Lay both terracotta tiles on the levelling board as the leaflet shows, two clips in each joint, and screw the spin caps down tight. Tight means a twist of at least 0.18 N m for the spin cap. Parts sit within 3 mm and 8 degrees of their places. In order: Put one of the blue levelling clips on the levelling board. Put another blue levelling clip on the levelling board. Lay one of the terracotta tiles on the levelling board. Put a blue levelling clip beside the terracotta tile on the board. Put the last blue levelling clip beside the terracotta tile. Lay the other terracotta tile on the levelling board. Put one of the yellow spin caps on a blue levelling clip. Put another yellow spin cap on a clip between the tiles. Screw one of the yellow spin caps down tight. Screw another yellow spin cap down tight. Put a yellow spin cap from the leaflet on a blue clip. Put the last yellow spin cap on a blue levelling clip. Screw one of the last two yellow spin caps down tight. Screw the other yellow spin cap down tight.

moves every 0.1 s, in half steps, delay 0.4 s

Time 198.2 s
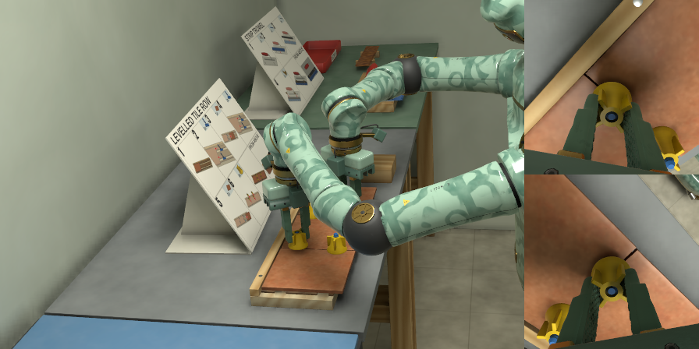C522 R526682647500600500567500426024e568630705 L497682615498600499596502526024e527649553

R501498498
L502498501
R499500502500494500500 L501498502499494502500
R500500500500458500500 L502498501499458502500
R502498501500416500500 L502498501500416500500
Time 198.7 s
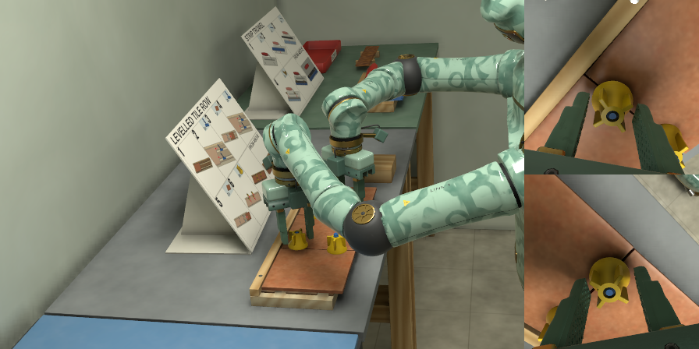C522 R526682647500600500566499425042e568630706 L497683615499600499597502525042e527649552

R502498499500398500500 L501498498500398500500
R500498500500394500500 L500498500500394500500
R500498500500394500500 L502498501500394500500
R500498500500394500500 L502498499500394500500
R502498499500394500500 L502498499500394500500
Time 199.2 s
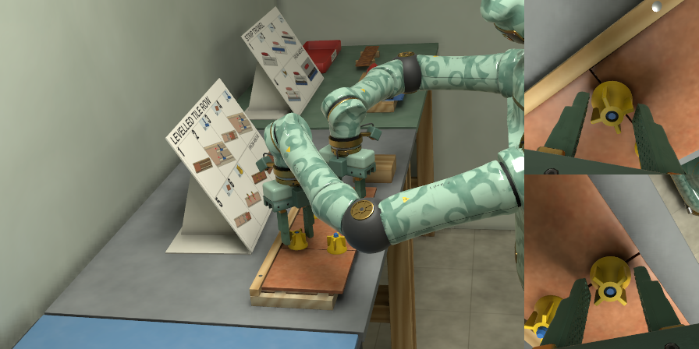C522 R526682647501600500586499448042e568628706 L497682615498600498585502553042e526647551

R502498499500394500500 L500498500500394500500
R502498501500394500500 L500498500500394500500
R500500500500394500500 L500498500500396500500
R500498500499396502500 L502498501500396500500
R502498499499394502500 L502498499500394500500
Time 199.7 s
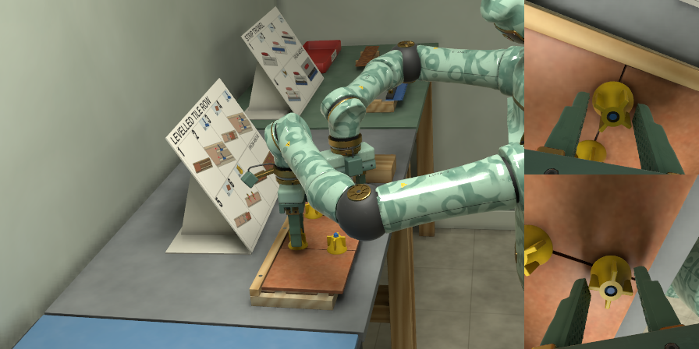C522 R525682647501600500591499542042e568622705 L496682615501600497503503600042e524639549

R502498501500394500500 L502498499500394500500
R500500500500394500500 L500498500500394500500
R500498500500396500500 L500498500500394500500
R502498501500396500500 L502498501500396500500
R501498498500394500500 L502498501500396500500
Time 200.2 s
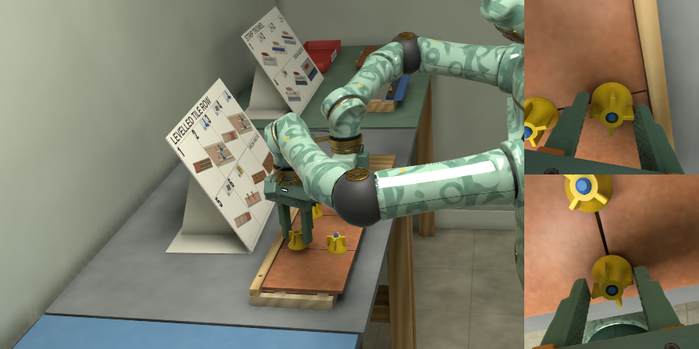C522 R525682647500600501515499599042e568617705 L496682615503600499418503558042e523632548

R501500498500394500500 L502498501500394500500
R502500501500394500500 L501498498500394500500
R502498501500394500500 L501498498500394500500
R502498501500394500500 L502498501500394500500
R500498500500394500500 L502498501500394500500
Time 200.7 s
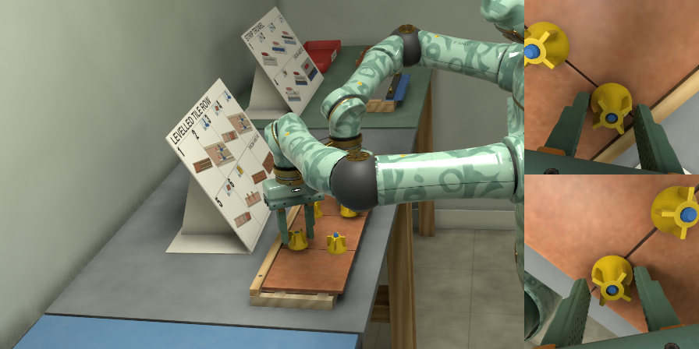C522 R526682647499600501433499574042e568612704 L496682615502600501404502474042e523625548

R500498500500394500500 L502498501500396500500
R502498501500402500500 L501500498502402501500
R502498499500438500500 L501500498500438500500
L500498500500478500500
L502498501
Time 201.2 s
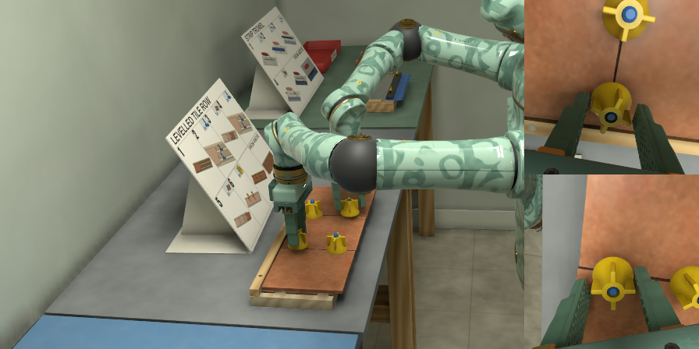C522 R526682647499600500403499476042e568609703 L496682614500600502478502402042e523618549

R500500500500500500473 L502498501500500500473
hold
hold
hold
R502500499500508500500 L501500498500508500500
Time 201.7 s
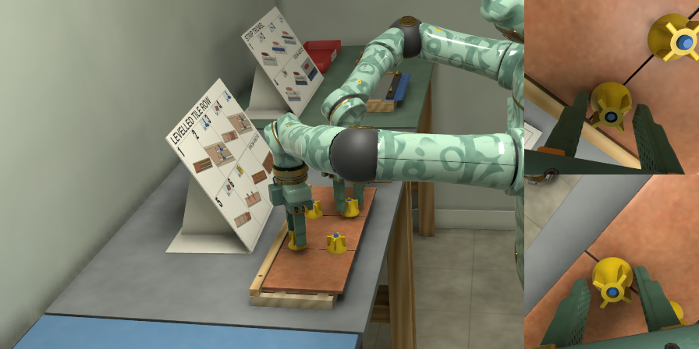C522 R526682647499600499425499434042e568608702 L496682614499600502525502403042e524615549

R502500499500544500500 L501500498500544500500
R502500499501584498500 L501500498500584500500
R502500499501602498500 L501498498500602500500
R502500499500606500500 L502498499500606500500
R504500499500606500500 L502500499500606500500
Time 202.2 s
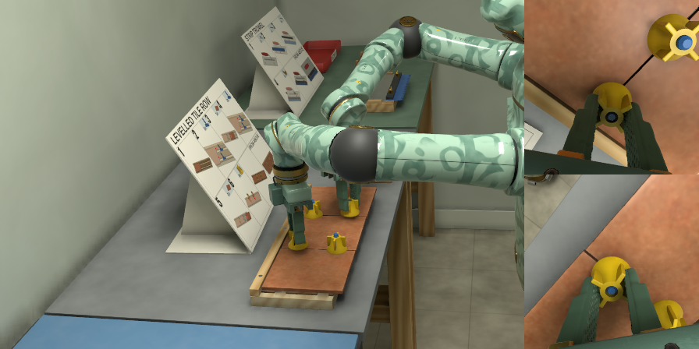C522 R526682647499600499423499436024e568608702 L496682614499600502523502403024e524615549

R504500499500606500500 L502500499500606500500
R504500499500606500500 L502500499500606500500
R504500499500606500500 L502500499500606500500
R504500499498606499500 L502500499500606500500
R502500501499606498500 L502500499500606500500
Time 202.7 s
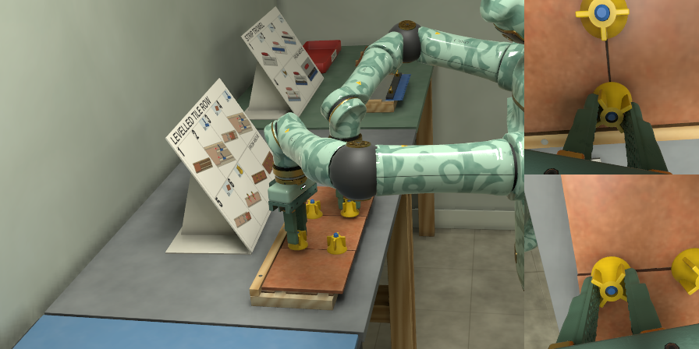C522 R525682647499600500402499519024e568610703 L496682614501600503439503421024e523622548

R502500499501606498500 L502500499500606500500
R504500499501606498500 L502500499500606500500
R504500499500606500500 L502500499500606500500
R504500499500606500500 L502500499500606500500
R504500499500606500500 L502500499498606499500
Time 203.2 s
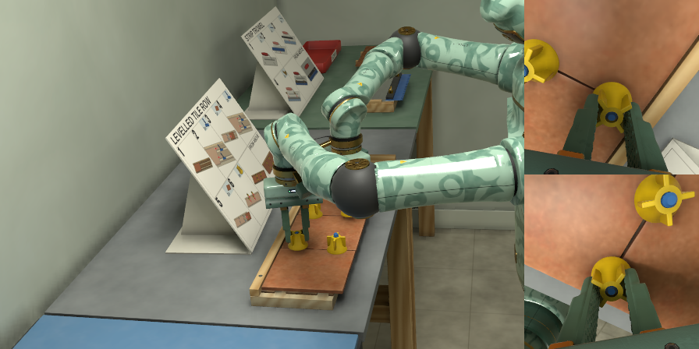C522 R525682647499600500461499592024e568615704 L496683615503600501400503507024e523629547

R502500499499606498500 L502500499500606500500
R502500499499606498500 L502500499500606500500
R503500497500606500500 L502500499500606500500
R502500499500606500500 L502500499500606500500
R502500499498606499500 L502500499500606500500
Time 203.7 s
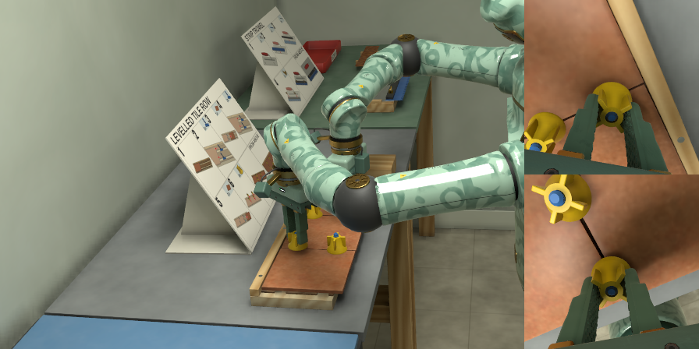C522 R525682647499600501547499588024e568619705 L496683615503600499442502581024e524636548

R502500499498606499500 L502500499500606500500
R502500499500606500500 L502500499500606500500
R502500499500606500500 L502500499500606500500
R502500499500600500500 L502500499500600500500e509528511
R502500499498564499500 L501500498500564500500
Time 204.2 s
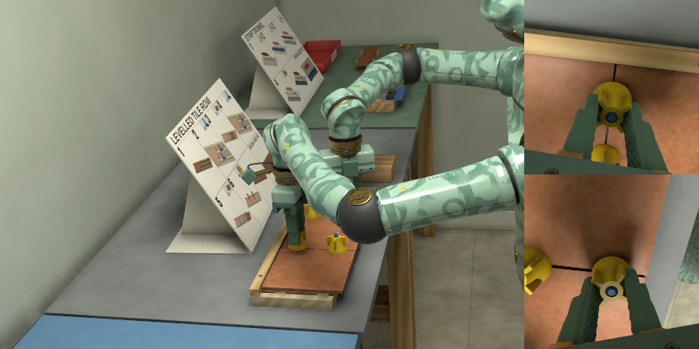C522 R525682647501600500600499500024e568625706 L496683615500600498545502589024e525642550

hold
hold
hold
R502500499500500500518 L502498499499500502518
hold
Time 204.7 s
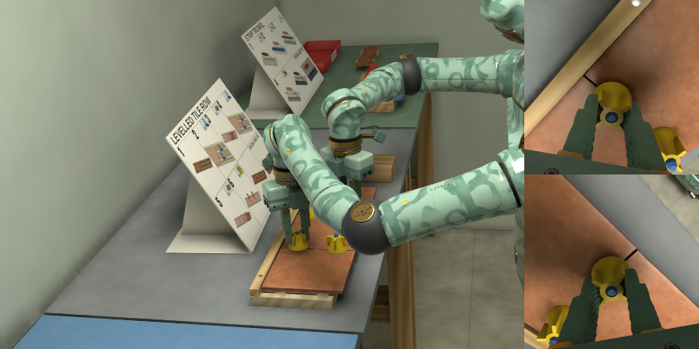C522 R526682647501600500566499425024e568631705 L497683615498600499597502525024e527649552

hold
hold
R500498500500476500500 L500498500498476499500
R500498500500434500500 L500498500498434499500
R500498500500406500500 L501498498500404500500
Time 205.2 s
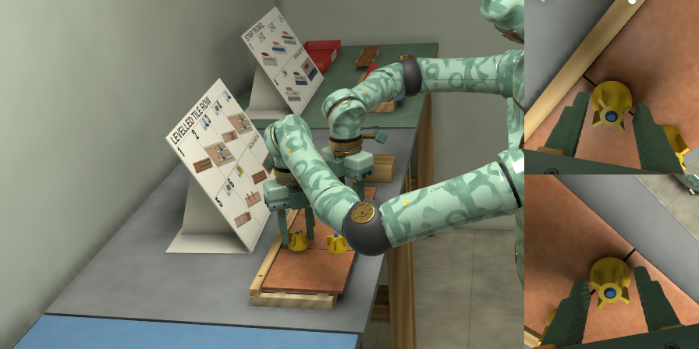C522 R526683647501600500565499424042e568631706 L497683615498600499597502523042e527649552

R502498499500396500500 L502500499502396501500
R502498499500394500500 L502500501500396500500
R502498501500394500500 L500498500500394500500
R500498500500394500500 L500498500500394500500
R500498500500394500500 L502498499500396500500e497482495
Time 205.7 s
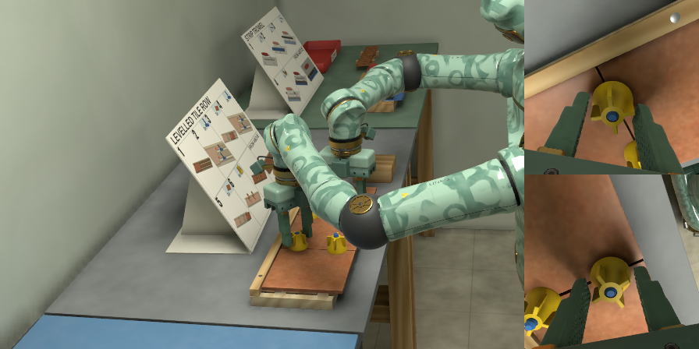C522 R526683647501600500593499465042e568628706 L497683615499600497573502568042e526645551

R501498498500394500500 L502498499500394500500
R502498499500396500500 L502498501500394500500
R502500501500396500500 L500498500500394500500
R500498500499394502500 L500498500500394500500
R500498500500394500500 L502498501500394500500
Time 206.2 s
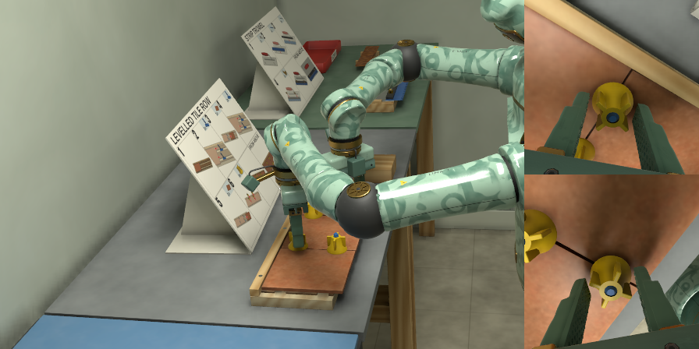C522 R525683647501600501586499550042e568622705 L496683615501600497494503600042e524639549

R502498499500394500500 L502498501500396500500
R502498499500394500500 L502498501500396500500
R502498501500394500500 L502498501500394500500
R500498500500394500500 L502498499500394500500
R500500500500396500500 L501498498500394500500
